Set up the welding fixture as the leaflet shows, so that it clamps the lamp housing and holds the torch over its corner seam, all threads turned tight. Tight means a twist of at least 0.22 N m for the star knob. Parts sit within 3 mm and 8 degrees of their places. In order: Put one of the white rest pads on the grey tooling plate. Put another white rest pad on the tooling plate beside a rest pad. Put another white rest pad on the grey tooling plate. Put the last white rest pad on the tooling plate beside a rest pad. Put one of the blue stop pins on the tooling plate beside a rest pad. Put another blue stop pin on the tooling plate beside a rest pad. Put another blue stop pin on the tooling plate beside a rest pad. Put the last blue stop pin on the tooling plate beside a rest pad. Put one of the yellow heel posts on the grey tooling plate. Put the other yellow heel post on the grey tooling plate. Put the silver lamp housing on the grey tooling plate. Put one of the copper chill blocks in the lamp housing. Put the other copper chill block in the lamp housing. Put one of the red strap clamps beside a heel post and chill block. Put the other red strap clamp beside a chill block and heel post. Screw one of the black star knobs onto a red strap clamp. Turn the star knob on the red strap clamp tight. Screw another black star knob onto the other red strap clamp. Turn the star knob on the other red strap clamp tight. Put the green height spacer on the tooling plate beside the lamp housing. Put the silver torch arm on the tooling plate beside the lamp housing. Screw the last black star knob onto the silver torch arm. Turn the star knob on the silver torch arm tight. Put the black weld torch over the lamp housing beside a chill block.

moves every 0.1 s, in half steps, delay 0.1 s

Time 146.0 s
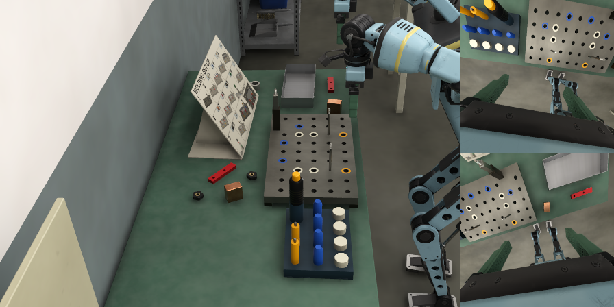C535 R580702695500600500520500598110e617665760 L572707592499600501520499598110e635667550

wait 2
L502500496
L503502493500498500500
L503504488502496501500
L505504485502494501500e512506492
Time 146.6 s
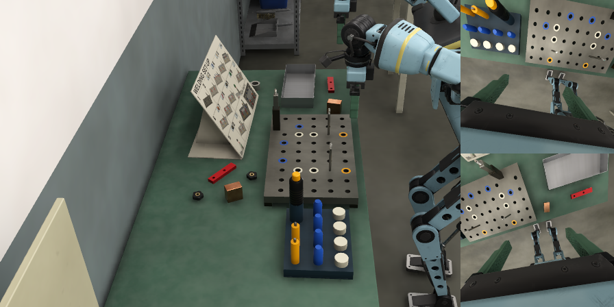C535 R580702695499600500520500598110e617665760 L573708591499600501519499598110e636669549

L506506481502492501500e515506491
L507506479502492501500e516512488
L507510475504492500500e517518486
L509512471504490500500e521520483
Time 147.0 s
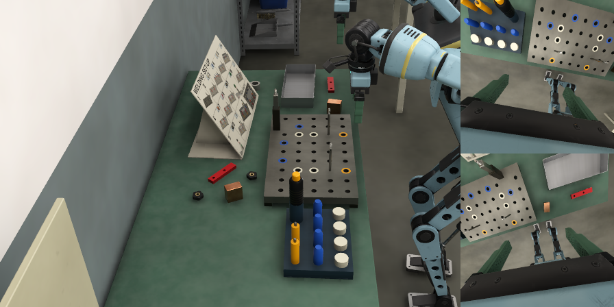C535 R580702695500600500520500598110e617665760 L574710586499600504513497599110e640671546

L510514472504488500500e522524481
L511518474504488500500e520526480
L511524474506490501500e520532480
L511524474507490499500e520534480
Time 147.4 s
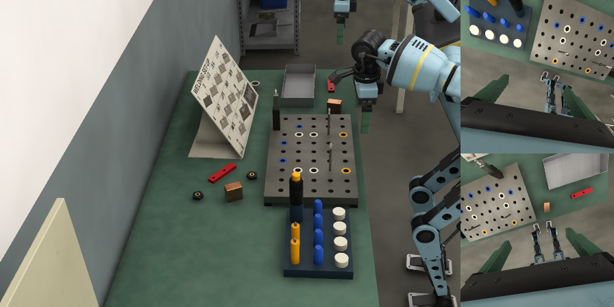C535 R580702695499600500520500598110e618665760 L577714580498600508505492600110e644678542

L510528478508490497500e514538482
L510530483507492499500e513540482
L510534487507492499500e510544483
L508534492510492498500e507544485
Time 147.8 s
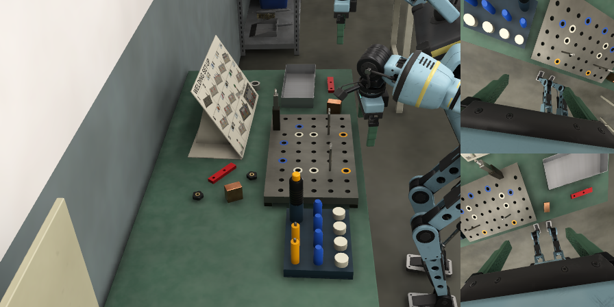C535 R580702695499600500520500598110e618665760 L579720576498599514498486599110e647687538

L503538497511496496500e499546487
L500536504508498497500e494546489
L500536511506498496500e489546491
L499536517506500496500e485544493
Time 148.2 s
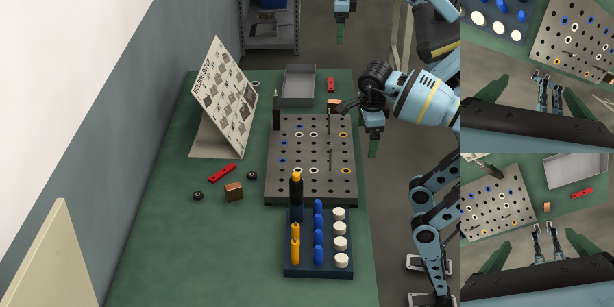C535 R580702695500600500520500598110e617665760 L579728578501598520495480598110e646697535

L497534523505502498500e480546496
L494532528505504498500e474540499
L491528531503506497500e471534500
L492524533502508496500e469532501
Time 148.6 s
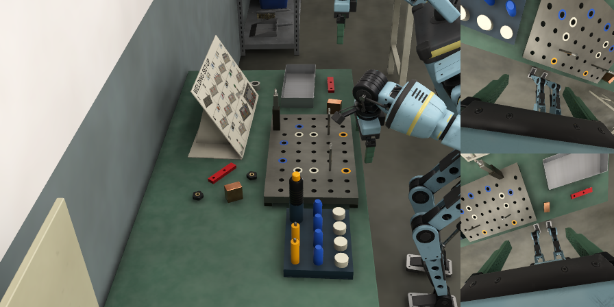C535 R580702695499600500520500598110e617665760 L578735584503597524498476597110e641706535

L491520535500508500500e467524505
L490518537500508500500
L490514537498508499500
Re502500501 L490512537496510500500e462510512
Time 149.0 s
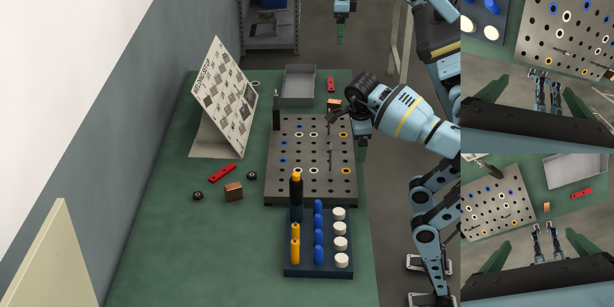C535 R580702695499600500520500598110e618665760 L576739592505597523504477597110e633711537

L490508537495510502500e464502512
L489506539492510503500e459498513
Re501498498 L492504533490510502500e463494514
L492502527492508503500e468492512
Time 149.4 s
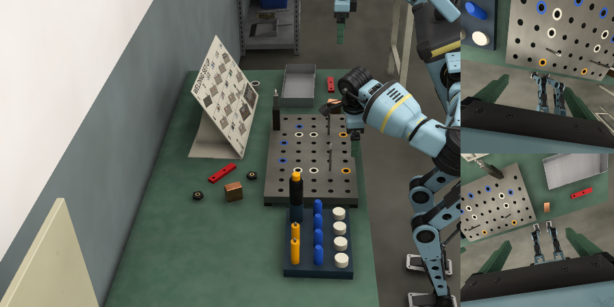C535 R580702695500600500520500598110e618665760 L574740600505599516512483598110e625711539

L494498524492508503500e471492511
L495498522492508503500e473490512
L496498520491506505500e478486510
Re501498498 L495498515491504505500e483482510
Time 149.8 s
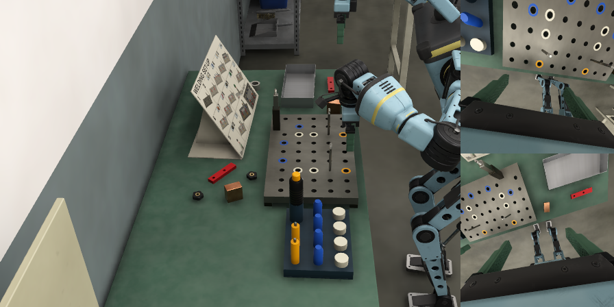C535 R580702695499600500520500598110e618665760 L572740604503600509517490598110e619708542

L496496514492504503500e482486512
L498496510492504503500e487490510
L497496507492504503500e490486509
L498496505495502502500e492484508
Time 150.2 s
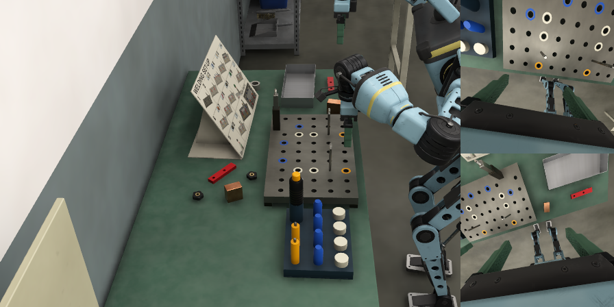C535 R580702695499600500520500598110e618665760 L572739607500600503520497598110e616705544

L498498505497502501500
L498498504497502501500
L499500502497500501500
hold
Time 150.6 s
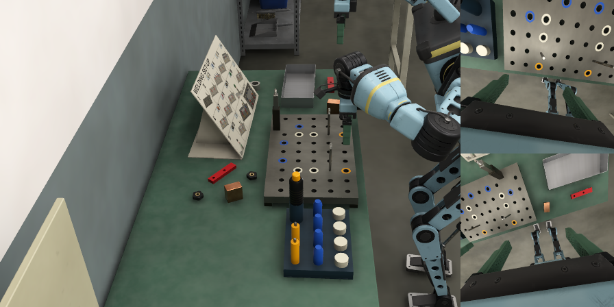C535 R580702695500600500520500598110e618665760 L571738608499600500521500598110e615704545

hold
R507506518
R514512541
R520520568
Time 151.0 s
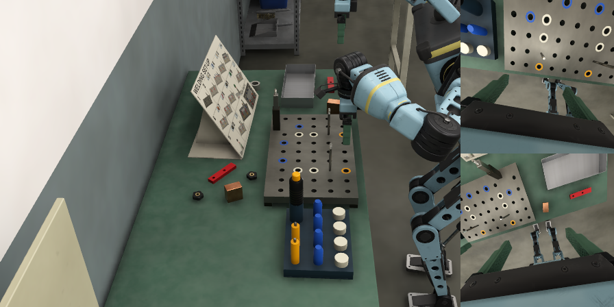C535 R582703699499600500520500598110e619665765 L571738607499600500521500598110e615704545

R526524588
R530528599
R532528600
R532528600e550528588
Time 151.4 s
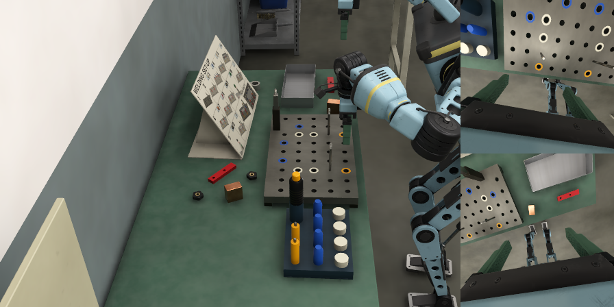C535 R588709720499600500520500598110e626671785 L571738608499600500521500598110e615704545

R531528602e557530584
R532528600e560534577
R531530602e563540574
R530528599e567540567
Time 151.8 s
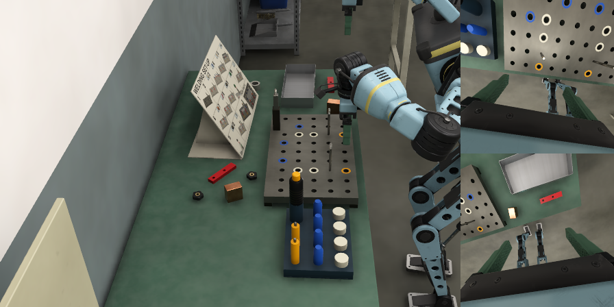C535 R595716743499600500520500598110e640679803 L571738608499600500521500598110e615704545

R530528599e571544562
R532530600e572546554
R532528600e575544547
R531528602e578544541
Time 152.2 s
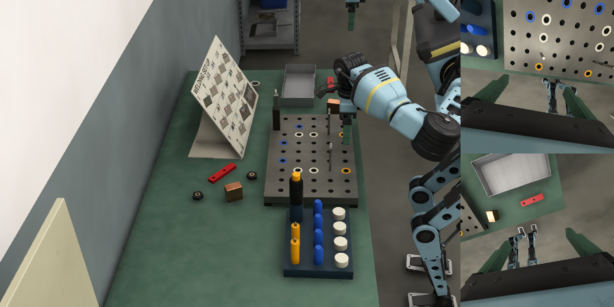C535 R602722765499600500520500598110e657689815 L571738608499600500521500598110e615704545

R531528602e577546534
R530528599e572542525
R529526592
R522520573500502500500
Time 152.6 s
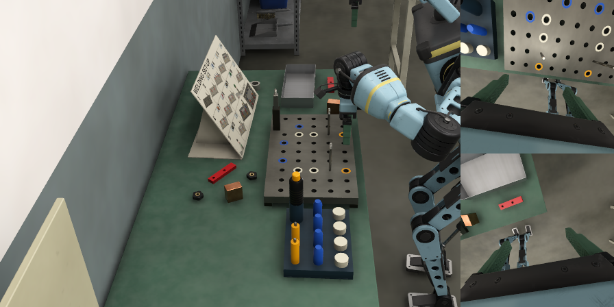C535 R609728786499600500520500598110e673699822 L571738608499600500521500598110e615704545

R515516550
R508506526
hold
hold
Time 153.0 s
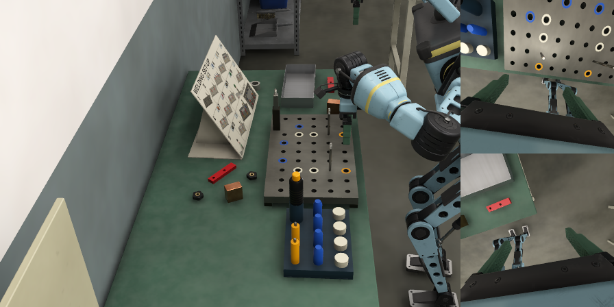C535 R611730793499600500521500598110e678702822 L571738608499600500521500598110e615704545

hold
hold
B501503501
B502508503
B503514504
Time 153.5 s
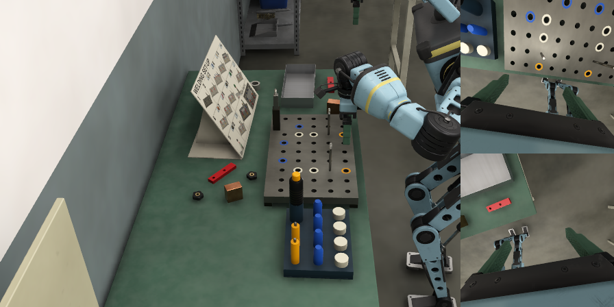C535 R611730793499600500521500598110e677702821 L571738607499600500521500598110e615704543

B504520506
R499500497 B506525507
B507529509
B507532510
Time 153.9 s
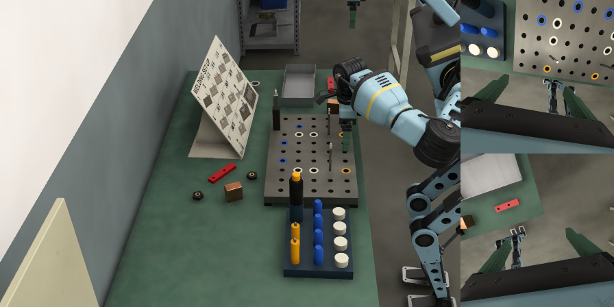C535 R605730782499600500519500598110e669702811 L569738596499600500519500598110e613704532

B507534510
B508535510
B508535511
B507533510
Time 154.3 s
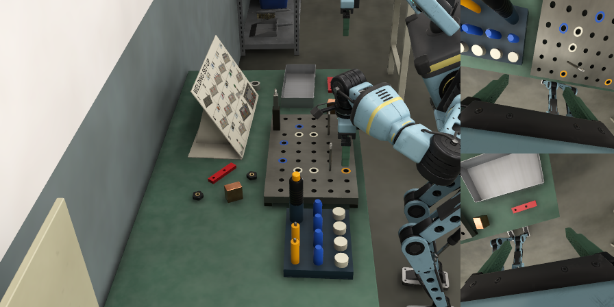C535 R595730765499600500516500599110e658702796 L565738577499600500516500599110e612704515

B507531510
B506528509
B505524507
B504520506
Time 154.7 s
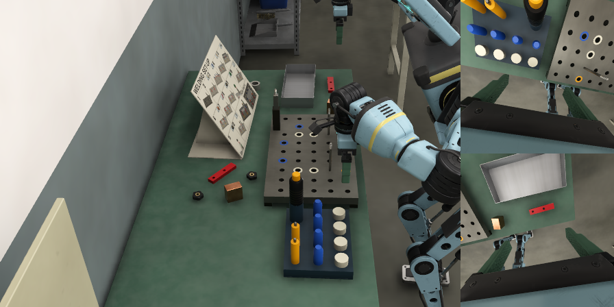C535 R586730750499600500513500599110e650702783 L562738561499600500513500599110e611704502

B504515504
B502509503
hold
hold
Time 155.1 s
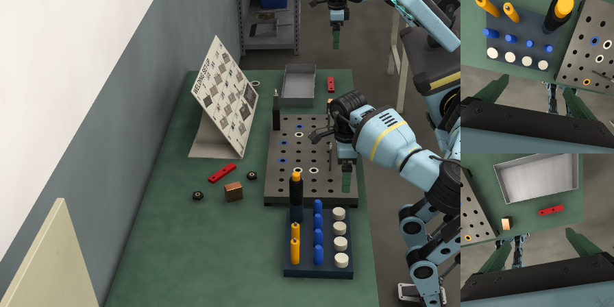C535 R583730743499600500512500599110e647702779 L561738555499600500512500599110e611704497

hold
hold
hold
hold
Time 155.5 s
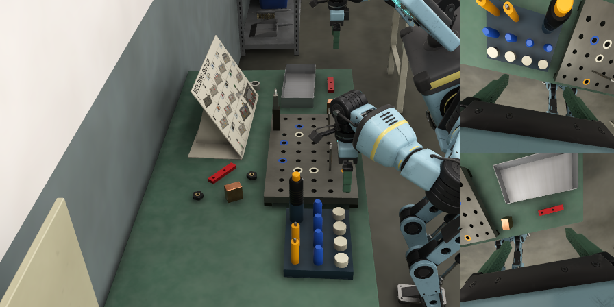C535 R583730744499600500511500599110e647702779 L561738555499600500512500599110e611704497

hold
L499502502500500500460
L498520504500500500460
L498542505500500500460
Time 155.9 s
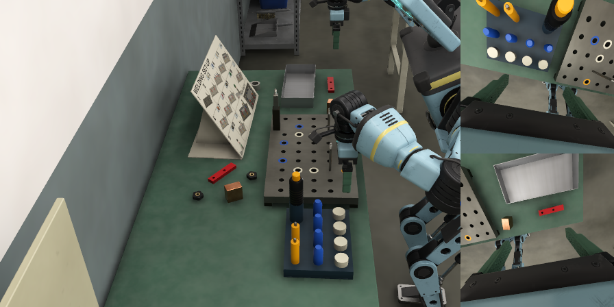C535 R584730744499600500511500599110e647702779 L561739555499600500512500599110e611704497

L497568512
L494588517499502502500
L494596519497502501460
L496592518498500499469
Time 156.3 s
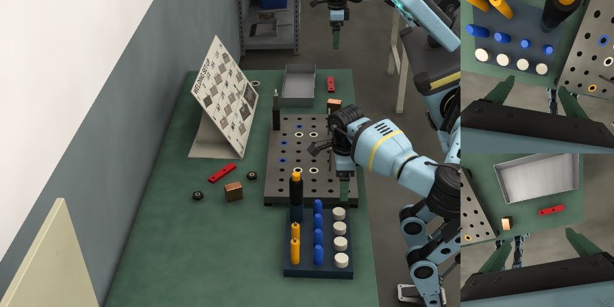C535 R583730744499600500511500599110e647702779 L560755558499600500513500599074e609709497

L498576514500500500500
L498552510
L498526505e494500504
hold
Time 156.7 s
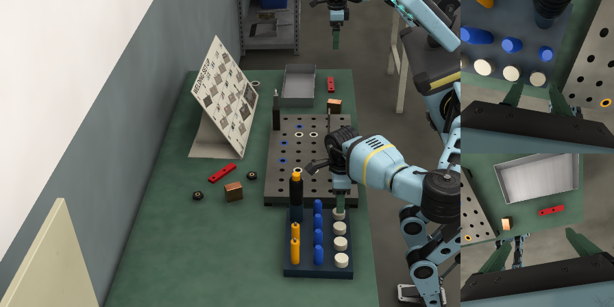C535 R583730744499600500511500599110e647702779 L560770561499600499513501599051e606711499

hold
hold
L500514500
L502526501502502501500
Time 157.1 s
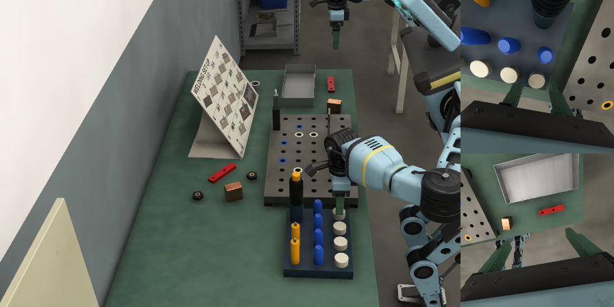C535 R583730744499600500511500599110e647702779 L559771561499600499513501599051e606711499

L502532501
L501530498
L498520499
L500508500
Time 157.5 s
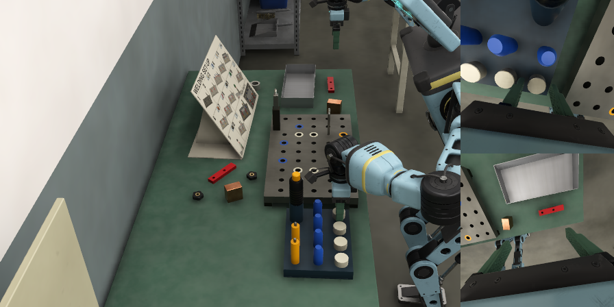C535 R583730744499600500511500599110e647702779 L560777561499600500514500599051e607713498

hold
L500502500
L500500500500500500475
L500500500
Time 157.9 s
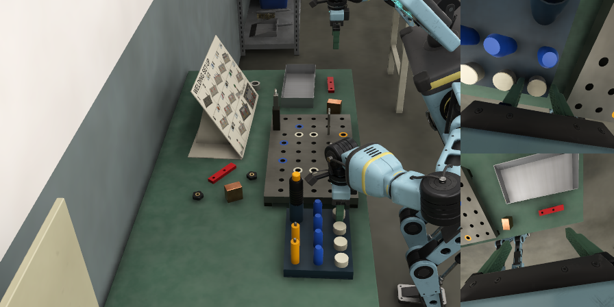C535 R583730744499600500511500599110e647702779 L559778561499600500514500599051e607713498

hold
hold
L500498500
L500482500
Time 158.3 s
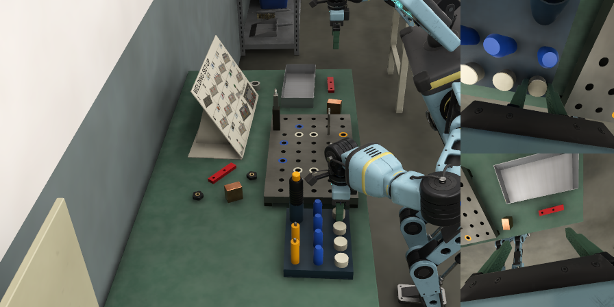C535 R583730744499600500511500599110e647702779 L560778561499600500514500599035e607713498

L500460500
L500438500
L498422505
L495426531498500499500e470472517
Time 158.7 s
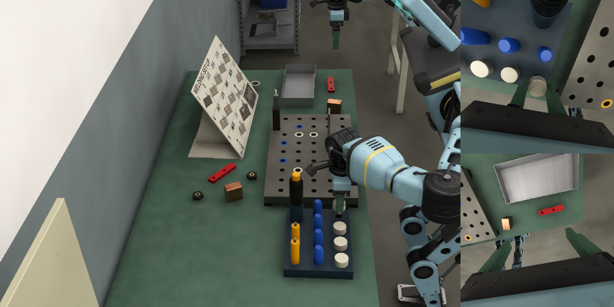C535 R583730744499600500511500599110e647702779 L559765562498600500514500599035e607710498

L489440559e445466535
L484456580
L483468593
L483476597
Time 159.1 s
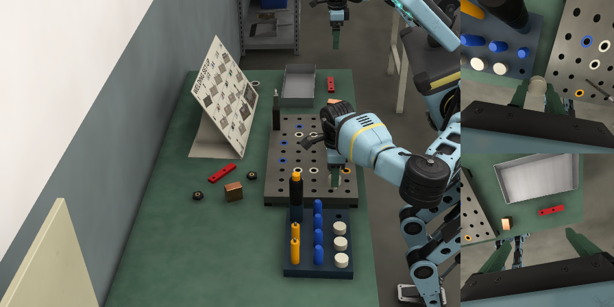C535 R583730744499600500511500599110e647702779 L557754578499600499514501599035e592704509

L483482597
L481488601
L480492598e441484579
L479494600e446482587
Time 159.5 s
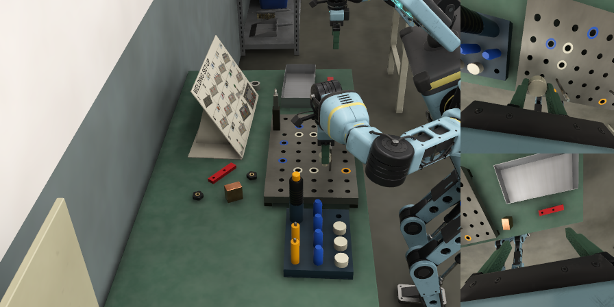C535 R583730744499600500511500599110e647702779 L553752600499600499514501599035e578701526

L482496599e453488586
L481500601e457494591
L482506599e464498591
L480504598e470496596
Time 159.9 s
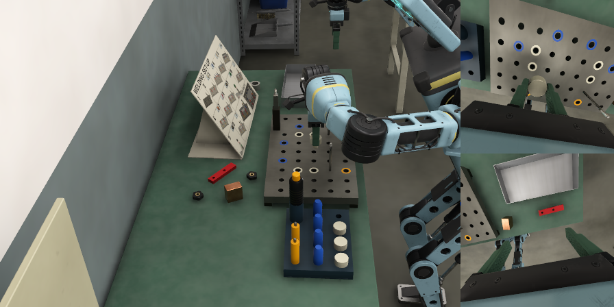C535 R583730744499600500511500599110e647702779 L549751623499600500513501599035e568699547

L480506598
L482510599501500503500
L482520599
L481522597
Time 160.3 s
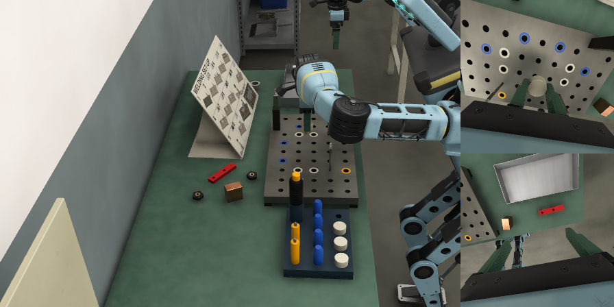C535 R583730744499600500511500599110e647702779 L546754645499600499513501599035e564700569

L483530593e500514598
L484544580
L487552564
L491552535
